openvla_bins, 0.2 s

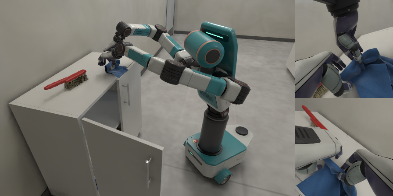R -234 -235 1268, 8 92 37, -98 1 18, 0, tips 17 37 123, 21 53 121, 4 50 120, -12 52 118, -26 54 107. L -250 -202 1221, -28 69 67, 78 57 -25, 46, tips 15 -17 122, 21 -78 123, 4 -78 123, -13 -79 120, -28 -80 107. Camera 1350, 0 -84 -54

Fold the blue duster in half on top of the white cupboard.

128 128 128 128 128 128 0 128 128 128 128 128 128 128 128 128 128 128 128 128 128 128 131 124 132 129 128 129 125 128 128 128 128 128 128 128 128 128 128 128 128 128 128 128
